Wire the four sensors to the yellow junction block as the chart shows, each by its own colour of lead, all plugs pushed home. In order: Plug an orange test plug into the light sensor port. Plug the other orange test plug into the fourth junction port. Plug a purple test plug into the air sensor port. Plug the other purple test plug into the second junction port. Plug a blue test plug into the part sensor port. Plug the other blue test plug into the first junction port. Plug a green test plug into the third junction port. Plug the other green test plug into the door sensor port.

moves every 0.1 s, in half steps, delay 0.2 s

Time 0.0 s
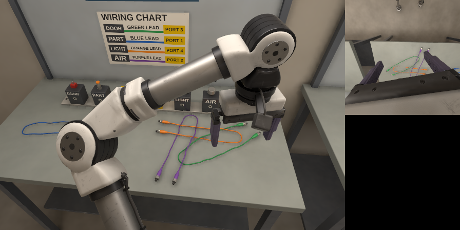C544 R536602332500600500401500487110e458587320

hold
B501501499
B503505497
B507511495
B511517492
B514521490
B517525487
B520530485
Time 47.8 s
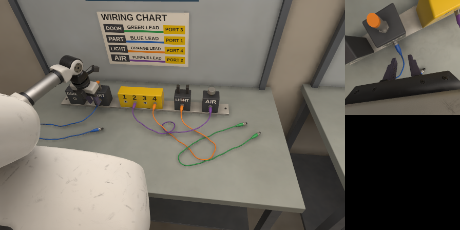C544 R406670445510598519587500451030e365623351

R497500438500594500500
R495502436500586500500
R494504438497576500500
R494508451497550500500
R498512469498522499500
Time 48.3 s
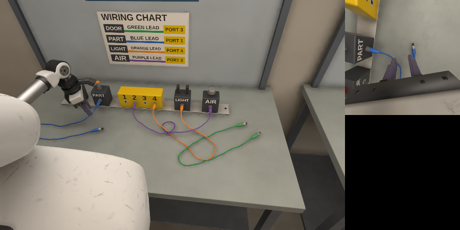C544 R405670429520598505522501402030e359628343

R498510483500506500500
R499504494
hold
hold
R510526500500488500500
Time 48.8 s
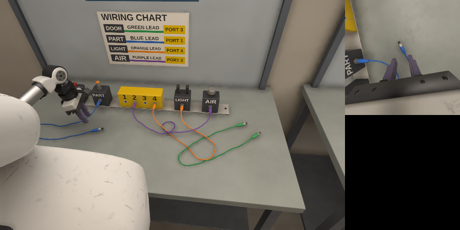C544 R405672423521598501505500400030e358630340

R520552497500474500500
R522564497500466500500
R518562499500468500500
R512556501500480500500
R506548502500492500500
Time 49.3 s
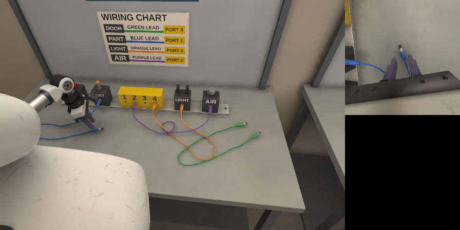C544 R409684422520598505526500403030e357635339

R503528500
hold
hold
R500500500500500500470
hold
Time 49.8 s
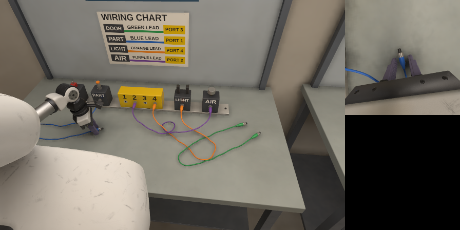C544 R410690422519598506530500404030e357638339

hold
hold
hold
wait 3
R500464500500494500500
R505428504500486500500
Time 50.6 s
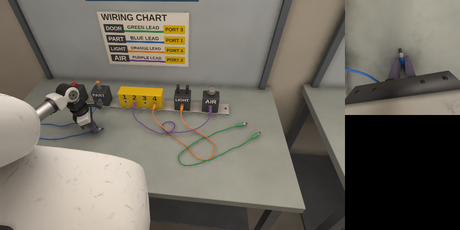C544 R410691422519598506530500404013e357638339

R525408516500462500500
R549412532500436500500
R572440544500418500500e533448552
R586474552501412498500
R587504560501412498500
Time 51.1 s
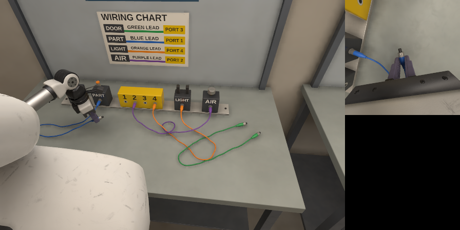C544 R417672427516598512561500421013e361624346

R579518564500418500500
R557532560500434500500
R536542552503454500500
R516538539503474500500
R506528525500490500500
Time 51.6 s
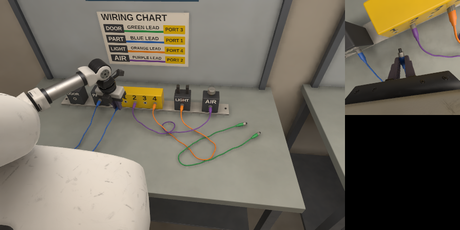C544 R436675443504598519598500480013e376620364

R500516513500496500500
hold
hold
hold
R500500500
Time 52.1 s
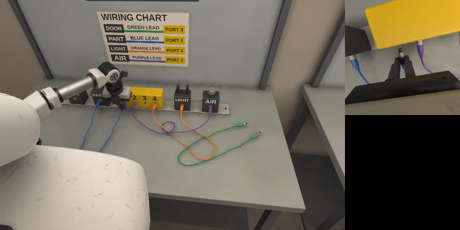C544 R438680448503598521599500488013e378621367

R500500503
R501500506
R501500508
R501500508
R503500510
R502500511
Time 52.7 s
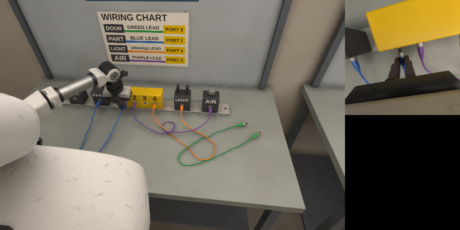C544 R438680449503598520599500488013e379622368

R502500511
R500500513
R502500514
R501502516
R501502518
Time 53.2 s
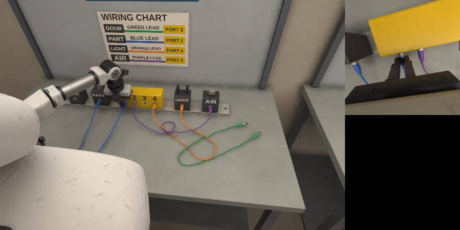C544 R438680452503598519599500488013e381622369

R501502518
hold
hold
R500502503
R498502496
hold
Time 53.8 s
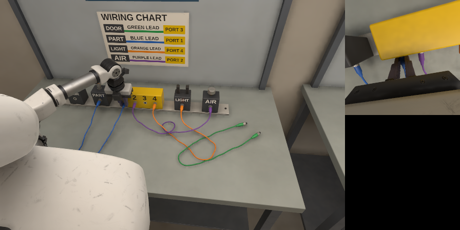C544 R439680453502598519599500488013e381622370

R498500496
hold
hold
R500500500500500500500
hold
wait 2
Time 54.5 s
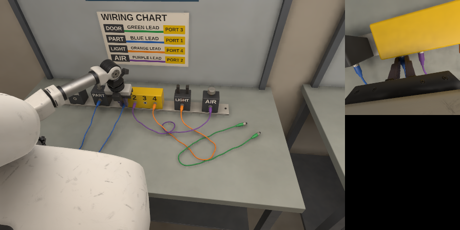C544 R439680453503598521599500488013e381622370

R498500499500500500517
hold
hold
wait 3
R505488494
R514460481499502502500
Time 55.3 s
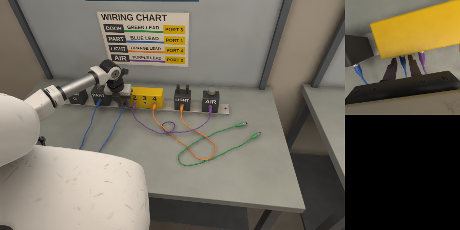C544 R438680453503598521599500488030e380622369

R537444470499506502500
R577454468500514500500
R608476469500522500500
R622492474500526500500
R628496476498530499500
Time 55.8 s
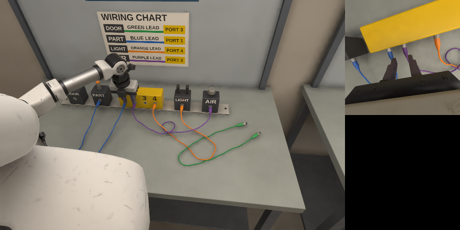C544 R454670446504598521598500478030e385616372

R628498476498532499500
R628498476500534500500
R628498476500536500500
R628498476500538500500
R628500476501538498500
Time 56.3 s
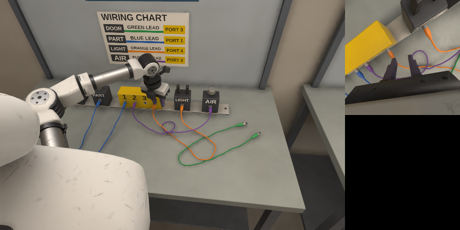C544 R488669439510598518586500450030e404616383

R628500476501538498500
R628500476501538498500
R628500473500538500500
R626502475500536500500
R626502475501534498500
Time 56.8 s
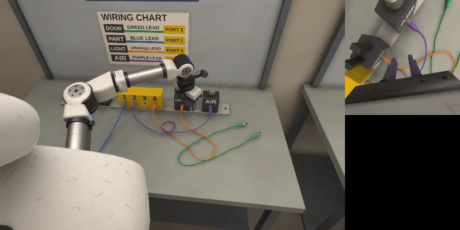C544 R523669433516598513563500423030e430618391

R626502475501532498500
R624502475500530500500
R618508476500526500500
R601518478501520498500
R574534485501516498500
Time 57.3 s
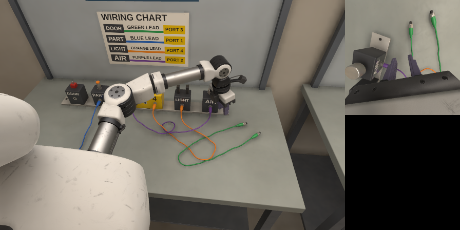C544 R556670427518598507538500408030e462621389

R545542494501510498500
R520538497
R504524501
R498510499
hold
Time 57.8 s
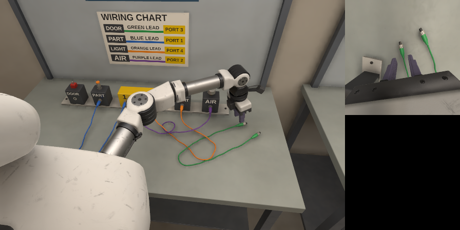C544 R567679424520598506531500405030e472626387

R500500500
hold
R503510502
R512534504500502500500
R519552504
R519552504
